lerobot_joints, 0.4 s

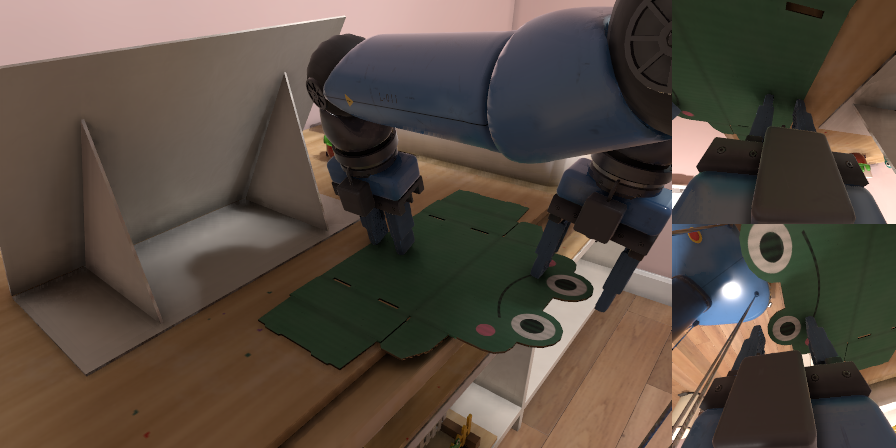R joints -46 -32 118 -10 -81 -24, 225 -119 23, 18 -6 -98, 93 -32 19, 60. L joints -37 21 64 20 -79 105, 436 -140 30, -11 -33 -94, 95 -32 1, 30. Torso joints 747. Base. Camera 277 388 333, 36 -81 -46, -92 -38 -4
{"right_j1.pos": -45.9, "right_j2.pos": -32.1, "right_j3.pos": 117.6, "right_j4.pos": -10.1, "right_j5.pos": -80.8, "right_j6.pos": -24.2, "right_grip.pos": 64, "left_j1.pos": -36.5, "left_j2.pos": 20.6, "left_j3.pos": 64.2, "left_j4.pos": 19.6, "left_j5.pos": -78.9, "left_j6.pos": 104.8, "left_grip.pos": 32, "t1.pos": 746.8, "forward.pos": 0.0, "left.pos": 0.0, "turn_left.pos": 0.0}

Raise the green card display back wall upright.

{"right_j1.pos": -42.1, "right_j2.pos": -31.4, "right_j3.pos": 118.4, "right_j4.pos": -9.7, "right_j5.pos": -81.7, "right_j6.pos": -28.1, "right_grip.pos": 64, "left_j1.pos": -36.5, "left_j2.pos": 20.8, "left_j3.pos": 63.0, "left_j4.pos": 19.6, "left_j5.pos": -78.1, "left_j6.pos": 104.5, "left_grip.pos": 32, "t1.pos": 746.0, "forward.pos": 0.2, "left.pos": -0.2, "turn_left.pos": 0.0}
